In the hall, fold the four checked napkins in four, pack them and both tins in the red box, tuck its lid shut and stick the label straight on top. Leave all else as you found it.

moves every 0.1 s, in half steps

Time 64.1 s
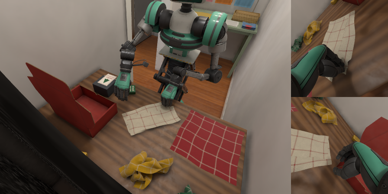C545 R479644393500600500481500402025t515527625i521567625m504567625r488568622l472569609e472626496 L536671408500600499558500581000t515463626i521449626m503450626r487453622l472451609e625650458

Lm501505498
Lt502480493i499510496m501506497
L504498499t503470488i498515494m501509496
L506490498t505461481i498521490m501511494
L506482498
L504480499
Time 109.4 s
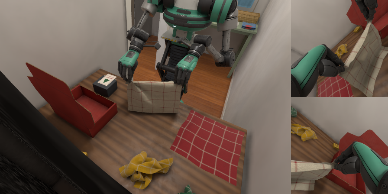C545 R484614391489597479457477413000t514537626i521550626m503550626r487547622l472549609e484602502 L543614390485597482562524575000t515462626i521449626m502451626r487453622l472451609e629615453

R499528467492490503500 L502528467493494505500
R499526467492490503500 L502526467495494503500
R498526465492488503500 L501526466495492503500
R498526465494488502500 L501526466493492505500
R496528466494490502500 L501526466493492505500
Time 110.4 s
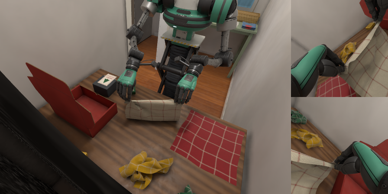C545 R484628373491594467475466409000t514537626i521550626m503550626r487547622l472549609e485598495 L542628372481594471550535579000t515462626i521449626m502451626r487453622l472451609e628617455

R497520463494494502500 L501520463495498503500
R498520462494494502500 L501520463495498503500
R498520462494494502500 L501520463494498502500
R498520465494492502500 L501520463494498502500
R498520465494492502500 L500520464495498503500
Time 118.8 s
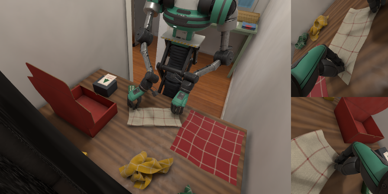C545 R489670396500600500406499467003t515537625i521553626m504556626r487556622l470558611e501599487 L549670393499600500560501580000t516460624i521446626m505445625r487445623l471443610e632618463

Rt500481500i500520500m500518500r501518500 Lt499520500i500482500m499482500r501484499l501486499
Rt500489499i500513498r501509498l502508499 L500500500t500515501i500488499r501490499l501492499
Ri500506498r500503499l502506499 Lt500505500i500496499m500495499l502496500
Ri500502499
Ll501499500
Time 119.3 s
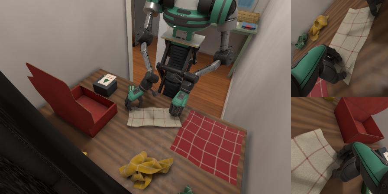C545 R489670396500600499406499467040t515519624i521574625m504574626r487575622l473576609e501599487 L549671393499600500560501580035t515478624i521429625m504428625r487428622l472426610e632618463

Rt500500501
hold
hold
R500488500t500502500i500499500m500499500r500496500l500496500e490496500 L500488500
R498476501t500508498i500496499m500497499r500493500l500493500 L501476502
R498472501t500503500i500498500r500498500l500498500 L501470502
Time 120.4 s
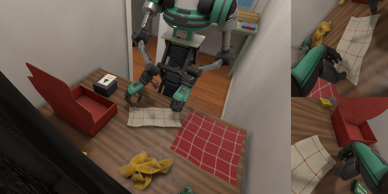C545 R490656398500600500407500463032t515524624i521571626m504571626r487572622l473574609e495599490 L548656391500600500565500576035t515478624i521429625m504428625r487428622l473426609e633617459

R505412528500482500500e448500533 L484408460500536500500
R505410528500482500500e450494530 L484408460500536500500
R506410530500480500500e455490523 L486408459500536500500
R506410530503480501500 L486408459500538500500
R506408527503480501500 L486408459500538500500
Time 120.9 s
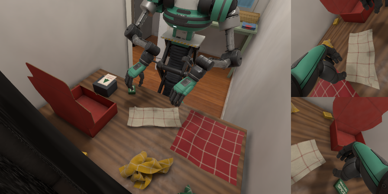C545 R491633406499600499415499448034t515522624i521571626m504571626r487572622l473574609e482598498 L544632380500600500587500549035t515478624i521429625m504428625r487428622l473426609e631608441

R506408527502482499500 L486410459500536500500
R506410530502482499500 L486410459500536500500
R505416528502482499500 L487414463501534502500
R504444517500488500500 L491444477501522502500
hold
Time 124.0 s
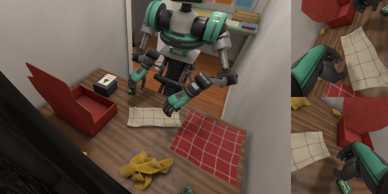C545 R496646410499600500421499439032t515523624i521570626m504570626r487571622l473573609e493640496 L538646371500600500599500516033t515477624i521429625m504428625r487429622l473427609e624627420

R540534473500512500500t500501500i500499500m500499500 L462532497500532500500t500499500i500500501m500499500
R539532476500512500500t500499501i500501500 L460532498498532501500t501492499i500504500m500502500
R539532476498510501500 L460534498498532501500t499504501i500499500
R540532473498510501500e522494480 L462534497500532500500
R540534473500510500500e512486475 L462532497500532500500i500499500
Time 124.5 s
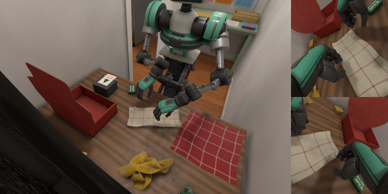C545 R506655403499600500415499447030t515524625i521569625m504569626r487570622l473572609e501639491 L528655370500600500599500486028t515473624i521431625m504431625r487430622l473428609e612625417

R538532474500510500500e508482473 L462532497500532500500
R539532476499510498500e510480472 L460532498500532500500t500501500
R539532476499512498500e511480470 L460534498500532500500
R536530475500510500500e514480471 L463532499498530501500
R523526484498506501500e506486481 L478526500497520499500
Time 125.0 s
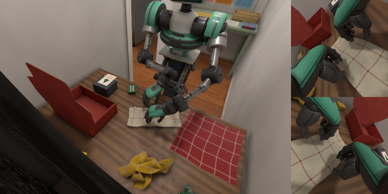C545 R516664396498600500410499456030t515524625i521569625m504569626r487570622l473572609e504634483 L517664369500600501591500458030t515475624i521431625m504431625r487430622l473428609e596619415

R508520494e497492495 L493518500
R500518500e490496500 L500516500
R499516503e490498500 L501516502
R501516502e490498500 L501518502
R500516500e492496498 L500518500
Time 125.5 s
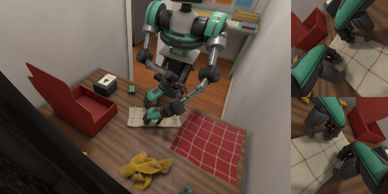C545 R517669395498600499410498457030t515524625i521569625m504569626r487570622l473572609e502632482 L516669370500600500589500455030t515475624i521431625m504431625r487430622l473428609e594619415

R500518500e492496498 L500518500
R498516501e492498498 L500516500
R498510501e494498499 L500510500
hold
Lm500500501
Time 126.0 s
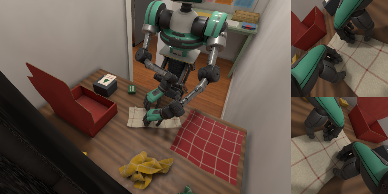C545 R517671395499600499410498457030t515524625i521569625m504569626r487570622l473572609e500631482 L516671370500600499589500455030t515476624i521431625m504431625r487430622l473428609e593619416

hold
hold
Rt500500499 L502508499t501500500i500499500m500499500
Re493496497 L502510499
hold
L502510499502500499500
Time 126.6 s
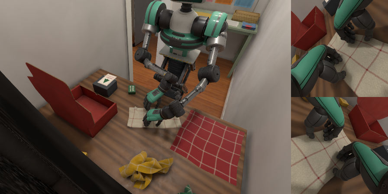C545 R517671395499600499410498457030t515524624i521569625m504569625r487570622l473572609e499631481 L516671369500600499589500455030t515476624i521431625m504431625r487430622l473428609e593619416

Rt500499501m500499500r500498500l500498500
Rt500504500i500497500m500498500r500493500l500494500
Rt500508499i500495499m500497499 Lt500498500i500502500m500502500r500503500l500503500
Rt501511498i500494499m500497499l500495500 Lt500496500i500504500m500505500r500505500l500505500
Ri500495499m500497499r500497500 Lr500505500l500505500
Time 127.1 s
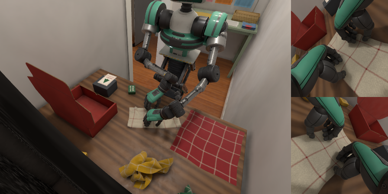C545 R517671395499600499410498457018t516532623i521564624m504566625r487563622l472565609e499631481 L516671369500600500589500455026t515474624i521432625m504434625r487434622l473432609e593619416

Rm500497500l500497500 Lt500496500i500504500m500505500r500505500l500505500
Ri500498500m500497500r500498500 L502512499500500500500t500496500i500504500m500505500r500505500l500505500
R500506500502500499500t500503500i500498500m500497500r500498500l500498500 Lt500496500i500505500m500505500r500505500l500505500
Rm500497500r500498500l500498500 Lt500496500i500505500m500505500r500505500l500506500
Rt500503500i500498500m500497500r500498500l500498500 Lt500495500i500501500m500505500r500505500l500506500
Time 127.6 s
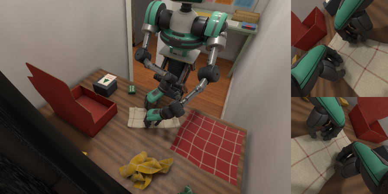C545 R517671395499600499410498457012t516536622i521560624m504564625r487560622l472562609e499631481 L516671370499600500589501455017t515470624i521435626m504441625r487442622l472440609e593619416

Ri500498500m500496500r500497500l500498500 L504512499t500495500m500505500r500505500l500506500
Rt500503500i500498500l500498500 Lt500495500m500505500r500505500l500506500
Ri500497499l500498500 Lt500494500m500505500r500505500l500506500
Rt500503499m500497499r500498500l500498500 Lt501494500m500505500r500506500l500506500
Ri500498500m500496500l500498500 Lt501497499m500506499r500506500
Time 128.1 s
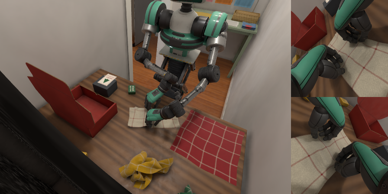C545 R517671395499600499410498457005t516539622i521557624m504560624r487557622l472558609e499631481 L516671369499600499589501455010t515466625i521435626m504447626r487450622l472450610e593619416

Rm500497500 Lt501495499i500503500m500502499r500499500l500498500
Lt501490497i500505499m500503498l500496499
Rt499502500i500499500m500498500r500499500l500499500 Lt501486496i500507498m500504498
Ll500498500
Rt500502500i500499500r500498500
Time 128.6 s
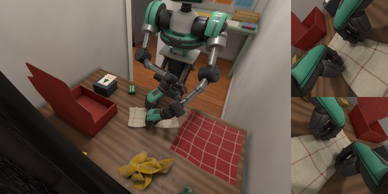C545 R517671395499600499410498457003t516540622i521556624m504558624r487554622l472557609e499631481 L516671370499600499589501455000t516459623i521442624m504447626r487448622l472446609e593619416

Rt500502500i500498500m500498500l501499500
Rt500505499i500497499m500497500 Lt500491497
Rt501509497i499494498m500495499r500499500l500498500 Lt501487495i499504499m501506498
Rt501510497i499493498r500498500 Lt501486495
Rm500495499
Rt501510497l500499500 Lt500487495i500503499
Rt501510496i500492497m500495498r500499500l500498500 Li500504499m500507497r500501500l500501500
Rt501511496m500494498r500499500
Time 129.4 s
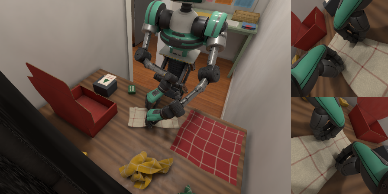C545 R517671395499600499410498457000t516542623i521555625m504557625r487552622l472553609e499631481 L516671370499600499589501455000t517457623i520444624m504447626r487449622l472447609e593619416

Lt500487495
hold
Rr500499500
R501504502 L503508498
R501498502 L503502498
R500490500e491490494 L502494499
R500482500l500499500e486486490 L502484499
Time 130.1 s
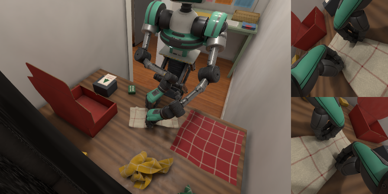C545 R517671395499600500410499457000t516543622i521555625m504552624r487550622l472553609e499630481 L517671369500600500589500455000t518452622i521443624m504450625r487449622l472447609e593619416

R500478500i499491498e486484490 L500478500i500505498m501505498r500501500l500501500
R501480502e487486492 L500478500
R500480500t501511496i499491497m500499500r500499500e487486492 L500478500
R500482500i500491496m500498500l501499500e490486492 L500480500
R500480500e490486492 L500480500
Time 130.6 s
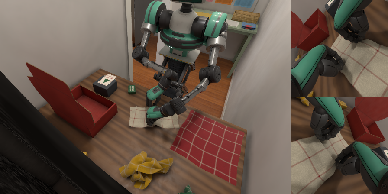C545 R517665395499600500410499457000t515544622i521555625m504551624r487550622l472552609e495626479 L517666369500600500589500455000t517451621i521442624m504453624r487450622l472448609e594619415

R500480500r500499500 L500478500
R501484502i499490496 L501482502r500499500l500499500
R500490500
hold
hold
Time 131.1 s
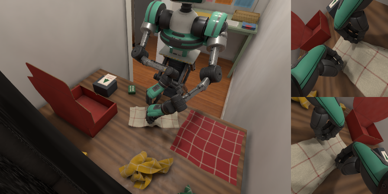C545 R517662395499600500410499457000t515545622i522555625m504550624r487549622l473551609e494625478 L517662369500600500589500455000t517451621i521442624m504453624r487449622l472447609e595618414

hold
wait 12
R500508500 L498504501
R500518500 L499512503
R500522500 L498516504
R499520498 L499516503
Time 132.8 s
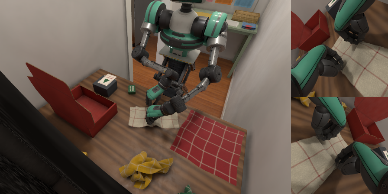C545 R517665395499600500410499457000t515545622i522555625m504550624r487549622l473551609e495626478 L516664370500600500589500455000t517451621i521442624m504453624r487449622l472447609e595618415

R499520498 L499514503
R500520500 L499514503
R500512500 L498508501
L500504500
hold
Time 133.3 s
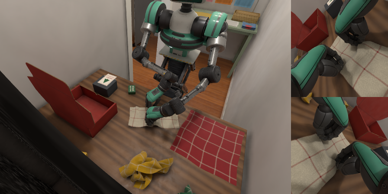C545 R517669394499600500410499457000t514545622i522555625m504551624r487549622l473551609e496627479 L516667370500600500589500455000t517451621i521442624m504453624r487449622l472447609e594619415

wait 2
Rl499500500 Lt500493497i500505498m500500499
R500500500t502500500i499498499m500505501r500507500l498506501 Lt499502499i500500499m500493501r500493500l499494501
Rt501485502i499510500m500514502r499520502l498517501 Lt498518503i500491501m499480504r500483501l499486501
Rt501476503i499517500m500519502r500520500l500519500 Lt498527503i500486501m500478502r500480501l500483500
Rt500478502i500517500m500512500r501512499 Lt499524503m500486500r501488499l501485499
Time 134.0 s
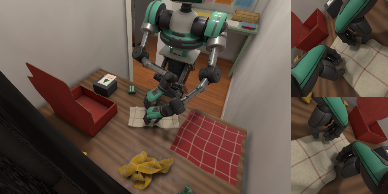C545 R517669394499600500410499457025t515528624i521568625m504567626r487568623l471568610e496627479 L516667370500600500589500455025t515471624i521431625m504433626r487431623l472432610e594619415

Ri500509500m500510499r501508498l501509499 Lm500491499r500492499l501490499
Rt500496500l501506500 Lt500505500r500496499
Rr500504500l501504500
hold
hold
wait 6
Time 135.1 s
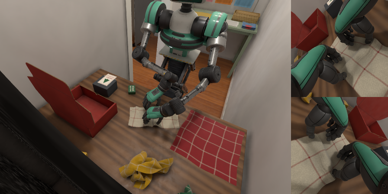C545 R517669394499600500410499457038t515520624i521573625m504574625r488574622l473576609e496627479 L516667370500600500589500455038t515480624i521427625m504427625r487426621l472424609e594619415

R502490499500502500500e495490493 L500494500500498500500
R503480498e492484488 L500492500500496500500
R502476496500502500500e494482487 L502490499500494500500
R502478496502502499500e495484489 L502492499502494499500
R501484497e497488492
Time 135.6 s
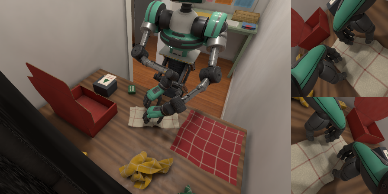C545 R517664394499600500409499458038t515520624i521573625m504574625r488574622l473576609e494623476 L516665370500600500591500459038t515480624i521427625m504427625r487426621l472424609e595620415

hold
L500498500
hold
Rt500497500i500503500m500502500r500502500l500503500 Lt500502500i500498500m500498500r500498500l500498500
R503500498t500493500i500507500m500507500r500507500l500507500 Lt500507500i500493500m500493500r500493500l500493500
R505500497e498490494 L500502500
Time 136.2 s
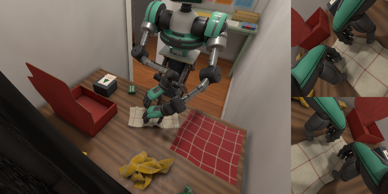C545 R518664393499600500409500458047t515516625i521578625m504578625r487578622l472581609e494623476 L516665370500600500591500458046t515484624i521423625m504422625r487421621l472420609e595619415

R505500497i500504500e495486493
R505500497e495488493 L501502502
R506502498e498490494 L501502502
R506502498e498490494
R503506498e497490495 L500506500
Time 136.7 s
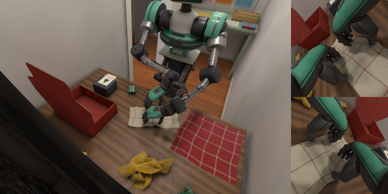C545 R519665393499600500409499458052t515514624i521580625m504581625r487581622l473582609e494619474 L517666370500600500591500459051t515486624i521420625m504420625r487419621l472418609e595619415

R502514499e498494497 L500512500
R500516500e496494498 L500514500
R500516500e496494498 L500512500
R500516500e496494498 L500514500
R501516502e496496498 L500514500
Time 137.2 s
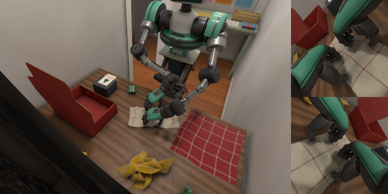C545 R519669392499600500409499458052t515514624i521580625m504581625r487581622l473582609e493618473 L516670370500600501591500458051t515486624i521420625m504420625r487419621l472417609e595620416

R500514500e497494499 L500512500
R500514500e499494498 L501512502
R500508500e499496498 L500506500
hold
L500504500i500499500m500499500
hold
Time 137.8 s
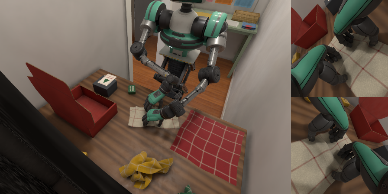C545 R519671392500600500409500458052t515514624i521580625m504581625r487581622l473582609e493617473 L516671370500600500591500459051t515487624i521420625m504420625r487419621l472417609e594620416

Rt501504500i500497500m500498500r500497500l500498500 Lt500496500i500502500m500502500r500503500l500503500
Rt501506500i500495500m500495500r500495500l500496500 Lt500495500i500505500m500505500r500505500l500505500
Ri500495500r500495500l500496500 Lt500495500r500505500l500505500
Rt500505500i500495500m500496500r500495500l500496500 Lt500495500i500505500m500504500r500505500l500505500
Rt500505500i500495500m500496500r500495500l500496500 Li500505500m500504500r500505500l500505500
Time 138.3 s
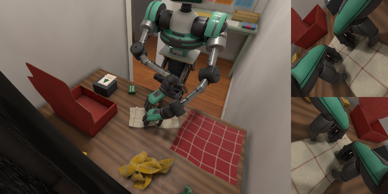C545 R519671392500600500409500458043t515517624i521573625m504575625r488574622l472577609e493617473 L516671370500600500591500459042t514482624i521425625m504425625r487426621l472424609e594620416

Ri500495500m500496500r500495500l500496500 Lt501496500i500505500m500504500r500505500l500505500
Rt500505500i500495500m500496500r500495500l500496500 Lt501495500i500505500m500504500r500505500l500505500
Rt500505500i500495500m500496500r500495500l500496500 Li500505500m500504500r500505500l500505500
Rt500505500i500495500m500496500r500495500l500495500 Lt500495500i500505500m500504500r500505500l500505500
Rt501506500i500495500m500496500r500495500l500495500 Lt500495500i500505500m500504500r500505500l500505500
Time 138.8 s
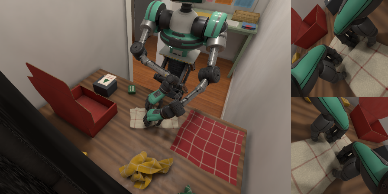C545 R519671392500600500409500458032t514520625i521565625m504568625r488566622l472570609e493617473 L516671370500600500591500459031t515478625i521432625m504432625r487434621l472432609e594620416

Rt501506500i500495500m500496500r500495500l500495500 Lt500495500i500505500m500504500r500505500l500505500
Rt501507500i500495500m500496501r500495500l500495500 Lt500494500i500505500m500504501r500505500l500505500
Rt500507500i500495500m500496501r500495500l500495500 Lt500494500i500506500m500504501r500505500l500505500
Rt500507500i500494500m500495500r500495500l500494500 Lt500494500i500506500m500505500r500505500l500505500
Rt500508500i500494500m500494500r500495500l500494500 Lt500494500i500507500m500506500r500505500l500505500
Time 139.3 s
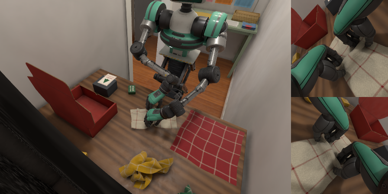C545 R519671392500600500409500458019t515526625i521558626m504562626r488558622l472561609e492617473 L516671370500600500591500458017t515470625i521439626m504439625r487442622l472441609e594620416

Rt500508499i500493499m500494499r500495500l500494500 Lt500493500i500507500m500506500r500505500l500505500
R498508501500502500500t500509499i500493499m500494499r500495500l500494500 Lt500493499i500508499m500505499r500505500l500505500
Rt500508499i500493499m500494499r500494500l501494500 Lt500493499i499508499m500506499r500505500l500506500
R501508502t500507499i500494499m500495500r500494500l501494500 Lt500492499i499508499m500505500r500505500l500506500
Rt500507499i500493498m500495500r500495500l500494500 Lt500496499i499503499m500505500r500505500
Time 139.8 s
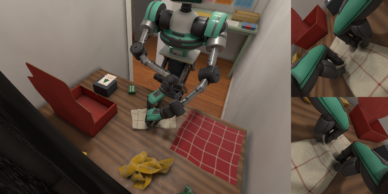C545 R519671392500600499409499459004t515535625i522552626m504554625r487549622l472552610e493617473 L516671370500600501591500458006t515466626i521445627m504446626r487450622l472449609e594620416

Rt500506499m500495500 Lt500498499i500502499m500506500r500504500
Rt500502500i499498500m500495500 Lt501492498i500507498m500502499
Rm500494500 Lt501486497i500508498m500502499
Rt500508498i499496499m501498499 Lt502482495i499508497m500502498
Rt501513497i499493498m501497498 Li499509497
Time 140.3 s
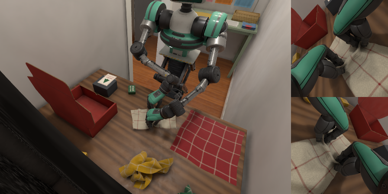C545 R519671392500600499409499459001t515535625i521552626m504550626r487547622l472549610e493617473 L516671370500600500591500458004t515465625i521447626m504446626r487453622l472451609e594620416

Rt501515496i499492497
Rm500496498
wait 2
R498498501 L502496499
R498490501 L501484497
R498482501 L501476497
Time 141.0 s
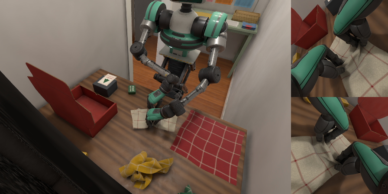C545 R519670392500600500409500459000t515537625i521552626m504551626r487548622l472549610e492616473 L517670370500600500591500458001t515463625i522449626m503446626r487453622l472451609e595620416

R501476502 L501474497
R501474502 L500474500
R499474503 L500474500
R499476503 L500474500
R498476501 L500474500
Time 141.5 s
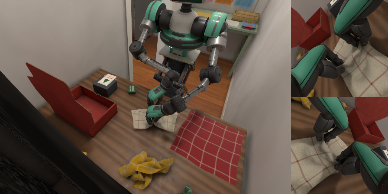C545 R519664393500600500409500459000t515537625i521552626m504551626r487548622l472549610e491615472 L516663370500600500591500459001t515463625i522449626m503446626r487453622l472451609e595619415

R500476500 L499476498
R501474502 L501474497
R502468503 L502468499501500502500
R499462503499500503500 L501460497
R499460503e491480494 L501458497499500503500
